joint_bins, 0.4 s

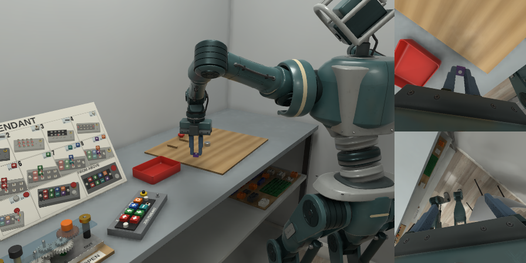R joints 74 52 -55 125 95 -114 71, 358 -212 205, 0 0 -100, 0 -100 0, 110. L joints 46 123 -75 127 -84 58 -15, 202 493 79, 0 -1 -100, -36 -93 1, 20. Torso joints 379. Base. Camera -919 695 549, 93 -17 -33, -18 -98 0

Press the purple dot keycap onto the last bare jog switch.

128 128 128 128 128 128 128 255 144 164 83 108 148 112 52 0 129 128 128 128
